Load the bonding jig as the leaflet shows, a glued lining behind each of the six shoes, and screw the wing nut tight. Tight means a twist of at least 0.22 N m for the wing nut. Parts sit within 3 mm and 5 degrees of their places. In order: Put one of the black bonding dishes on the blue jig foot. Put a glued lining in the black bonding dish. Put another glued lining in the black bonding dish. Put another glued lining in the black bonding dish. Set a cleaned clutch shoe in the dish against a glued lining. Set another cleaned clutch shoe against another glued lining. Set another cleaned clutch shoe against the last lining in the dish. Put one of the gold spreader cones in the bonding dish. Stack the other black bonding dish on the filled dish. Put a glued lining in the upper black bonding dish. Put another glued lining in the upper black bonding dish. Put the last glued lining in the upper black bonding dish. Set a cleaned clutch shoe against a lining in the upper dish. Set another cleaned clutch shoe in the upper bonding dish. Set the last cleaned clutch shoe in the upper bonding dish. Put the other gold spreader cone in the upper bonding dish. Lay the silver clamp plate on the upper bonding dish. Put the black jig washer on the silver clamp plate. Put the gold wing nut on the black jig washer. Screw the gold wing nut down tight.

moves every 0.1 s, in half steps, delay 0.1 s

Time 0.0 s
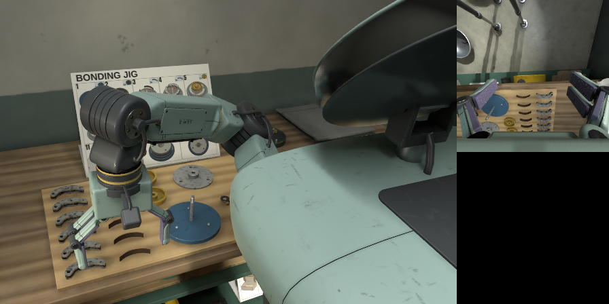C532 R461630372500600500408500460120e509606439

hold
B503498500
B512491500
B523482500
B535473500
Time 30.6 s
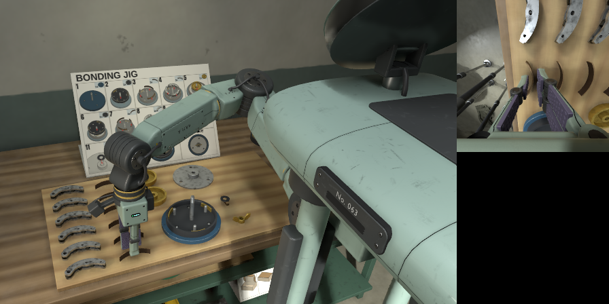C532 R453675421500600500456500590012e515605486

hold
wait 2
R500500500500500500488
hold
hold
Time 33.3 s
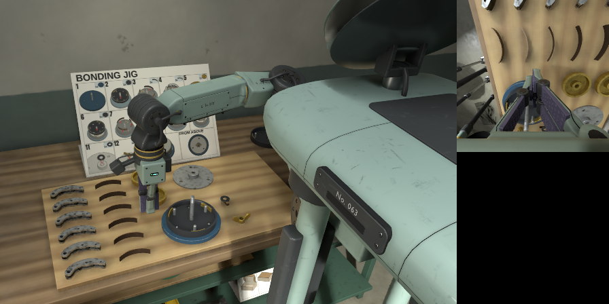C532 R460664446500600500460500592000e539605493

R543500560
R555500545503504499500
R563502537
R563504537500502500500
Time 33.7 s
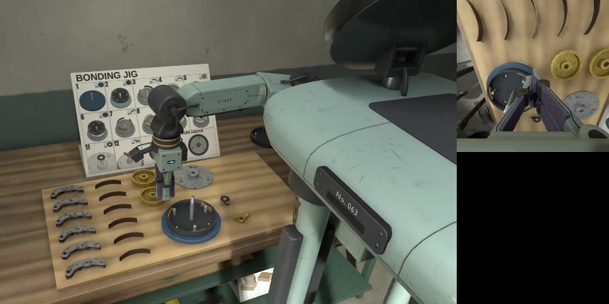C532 R470664457500600500463499593000e555606494

R546512526
R527516515
R509512504501500498500
R506508502
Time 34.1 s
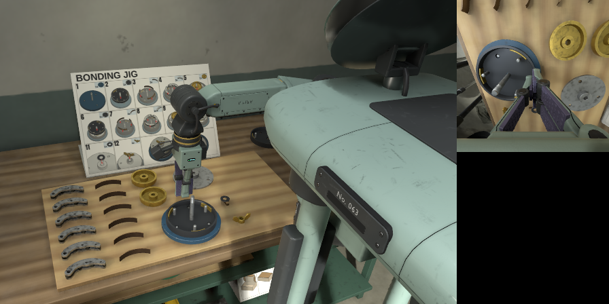C532 R478666462499600500463500593000e563609494

hold
hold
hold
hold
hold
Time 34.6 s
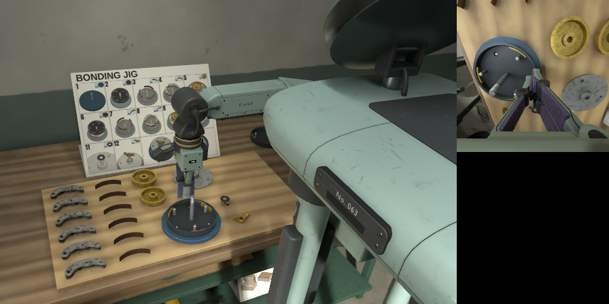C532 R479667462500600500463500593000e563609494

R493500497
R484498492500500500514
R470496484500500500507
R457494477500498500509
R445494470
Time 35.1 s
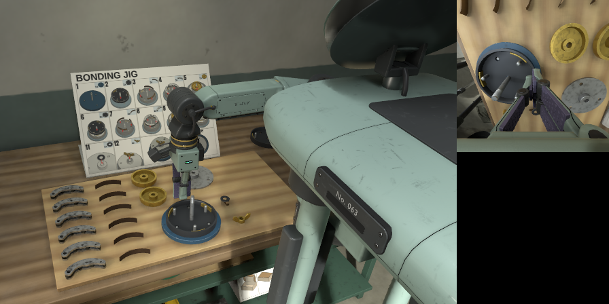C532 R474666460500600500463500593000e556607495

R437496463500498500510
R446498451500498500500
R458502437500496500511
R470504428501494503500
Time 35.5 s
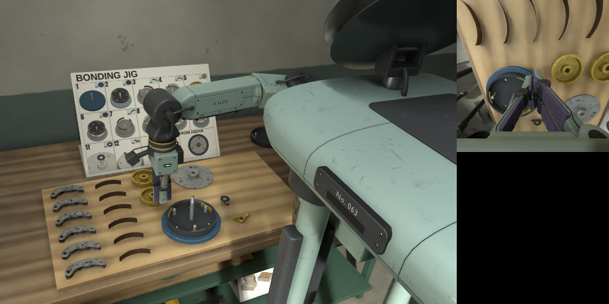C532 R463666451501600500461500592007e541605494

R474508423499494502503
R475508426500496500500
R476508424500496500500e431500484
R475510426499496502500
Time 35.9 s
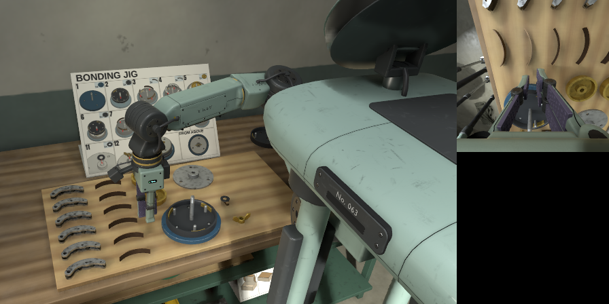C532 R457667436500600501458499591014e527604490

R477514431499496502500
R483520444
R490524460500498500504
R497524480
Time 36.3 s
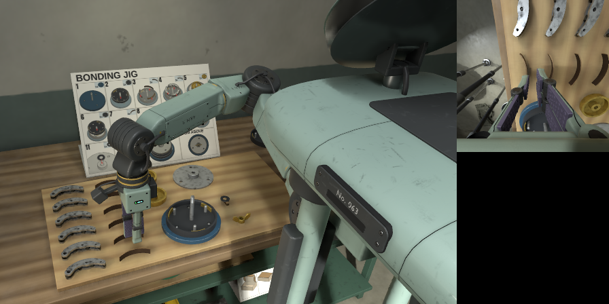C532 R453671423500600501456499590014e516604486

R500522494
R500518500497500501497
R500514500
R500510500500500500500
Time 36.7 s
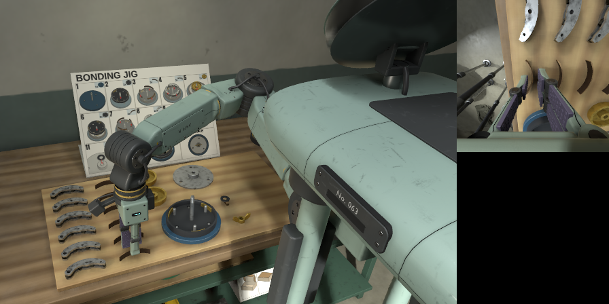C532 R453675421500600500456500590015e515606487

hold
R500502500
hold
hold
hold
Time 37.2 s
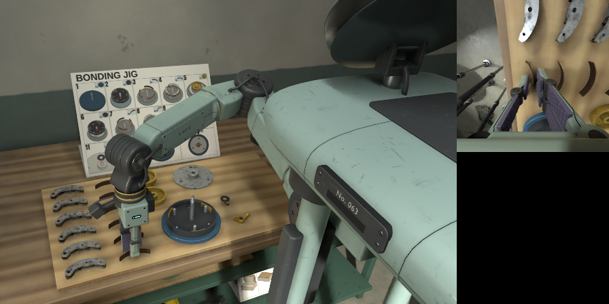C532 R453676421500600500456499590015e515606487

hold
R500500500500500500495
R503500499
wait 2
R500500500500500500491
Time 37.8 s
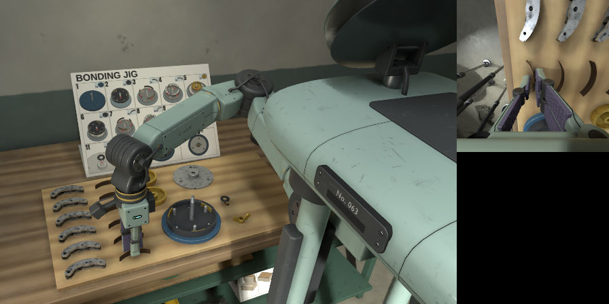C532 R453676421500600500456499590009e515606487

hold
hold
hold
hold
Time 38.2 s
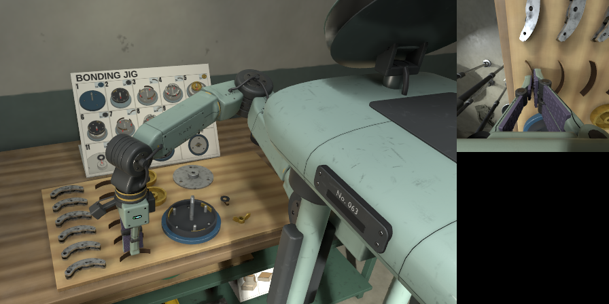C532 R453676421500600500456499590002e515606487

hold
hold
hold
hold
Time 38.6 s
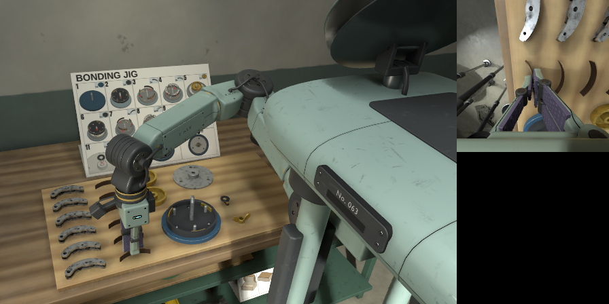C532 R453676421500600500456500590002e515606487

hold
R500496500
R500490500
R500484500
R501478503
R503470514
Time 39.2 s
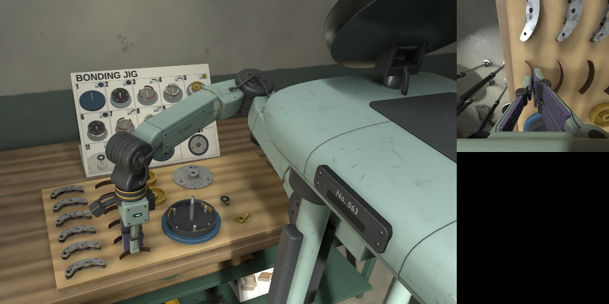C532 R453674421500600501456499590002e515605486

R504462527500502500500
R506462545
R509466559500504500500
R516482569
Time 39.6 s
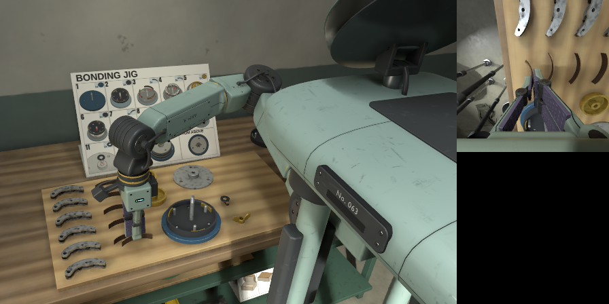C532 R454666428499600500457499590002e523603489

R523494573501504498500
R525502574501504498500
R527502575500506500500
R528502573
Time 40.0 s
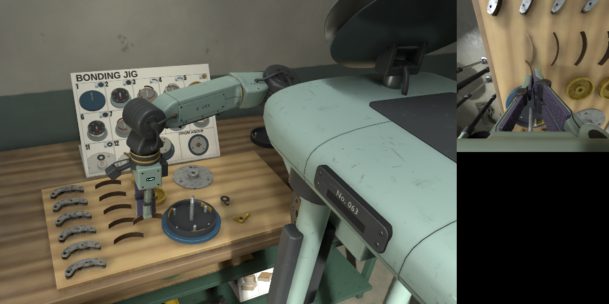C532 R459665443500600500459500591002e536605493

R531500570500504500500
R542500557503504499500
R558500544503504499500
R568502535500504500500
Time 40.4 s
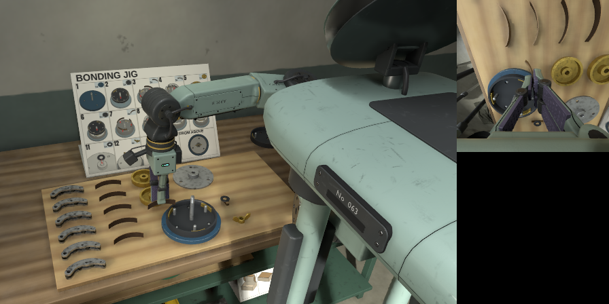C532 R467665456500600500462500592002e551606495

R566504534
R546510524
R523514513
R509512505
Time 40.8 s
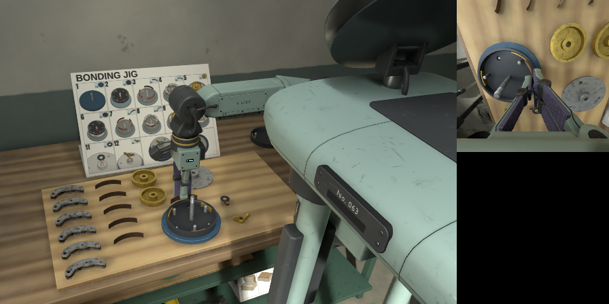C532 R478666462499600500463500593002e563609495

R505508504
hold
hold
hold
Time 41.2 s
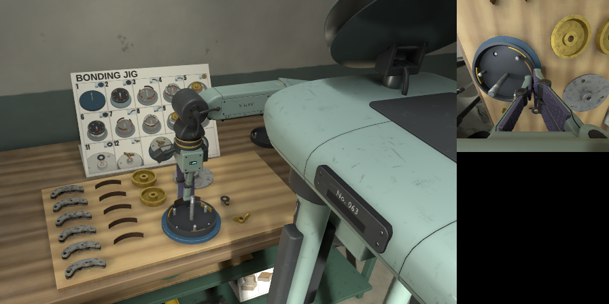C532 R479668462500600500463500593002e564609495

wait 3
R500502500502502501500
R501504503502504501500
R501506503501504503500
R499508502501502503500
